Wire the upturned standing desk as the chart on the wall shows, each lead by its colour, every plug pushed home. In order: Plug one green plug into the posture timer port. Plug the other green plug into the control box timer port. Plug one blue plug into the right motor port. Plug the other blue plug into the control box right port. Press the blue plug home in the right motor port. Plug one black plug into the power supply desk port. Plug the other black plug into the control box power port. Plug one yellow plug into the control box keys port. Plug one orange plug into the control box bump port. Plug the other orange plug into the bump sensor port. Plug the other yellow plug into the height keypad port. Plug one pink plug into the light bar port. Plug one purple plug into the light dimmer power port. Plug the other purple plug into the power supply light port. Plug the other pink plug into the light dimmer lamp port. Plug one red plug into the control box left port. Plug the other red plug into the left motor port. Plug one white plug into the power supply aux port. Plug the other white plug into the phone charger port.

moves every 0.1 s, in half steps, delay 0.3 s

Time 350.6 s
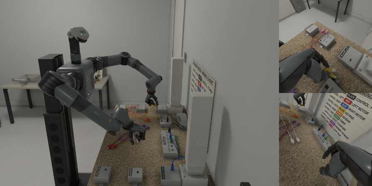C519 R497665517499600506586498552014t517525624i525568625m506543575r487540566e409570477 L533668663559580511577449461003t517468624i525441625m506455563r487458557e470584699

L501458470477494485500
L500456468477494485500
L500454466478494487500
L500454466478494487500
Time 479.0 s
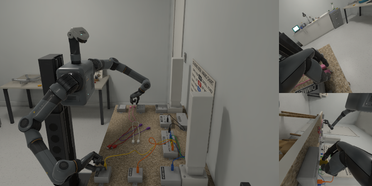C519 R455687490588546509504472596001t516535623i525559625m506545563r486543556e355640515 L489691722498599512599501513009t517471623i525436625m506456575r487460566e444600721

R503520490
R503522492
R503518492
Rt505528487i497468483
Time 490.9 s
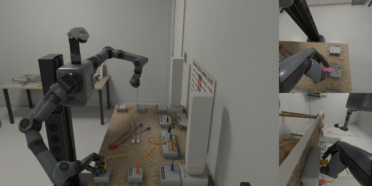C519 R455689490588547509505472596011t517527623i525566625m506544575r487540566e355640515 L494638689535580549570443543001t515466623i524442624m506455563r486457556e434576724

L490432469490490485500
L490434468491490487500
L491434465491492487500
L493434464489492487500
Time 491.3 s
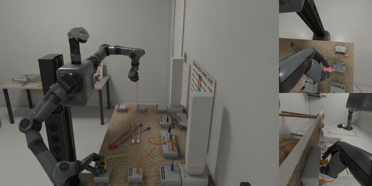C519 R455689490588547509505472596011t517527623i525566625m506544575r487540566e355640515 L492623682542579545560439551001t515466623i524442624m506455563r486457556e428571724

L493432464489490489500t507481493
L491434465489490489500
L491436465489492489500
L490436463488492492500
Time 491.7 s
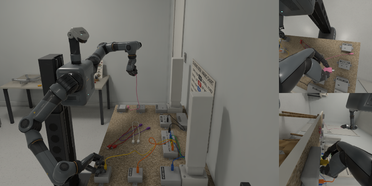C519 R455689490588547509505472596011t517527623i525566625m506544575r487540566e355640515 L490609675547578542550437560001t515466623i524442624m506455563r486457556e426568724

L490436459488492492500e518488491
L492436458488492492500
L490434459486490492500
L491436461487490494500
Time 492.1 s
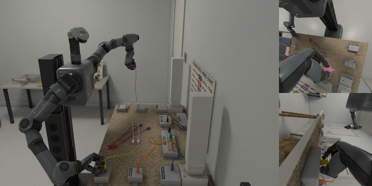C519 R455689490588547509505472596011t517527623i525566625m506544575r487540566e355640515 L488596668550577539542439567001t516466623i524442625m506455563r486457556e427567723

L495440464487492494500
L495444464488492496500
L495448464488492496500
L494456468490494497500
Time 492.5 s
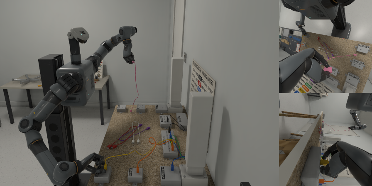C519 R455689490588547509505472596011t517527623i525566625m506544575r487540566e355640515 L486581657551578535533444576001t516466623i524442625m506455563r486457556e433564721

L494464472491496499500
L497472480493496498500
L499480485496498500500
L500490494
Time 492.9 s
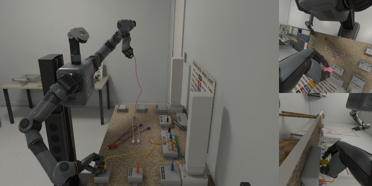C519 R455689490588547509505472596011t517527623i525566625m506544575r487540566e355640515 L485570649552580531527450582001t516466623i524442625m506455563r486457556e440562717

hold
hold
L498500501
hold
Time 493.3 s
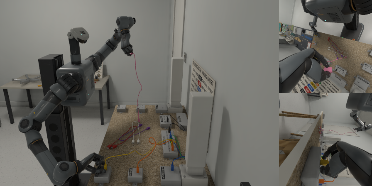C519 R455689490588547509505472596011t517527623i525566625m506544575r487540566e355640515 L484565646551581529526453584001t516466623i524442625m506455563r486457556e443560715

hold
hold
hold
hold
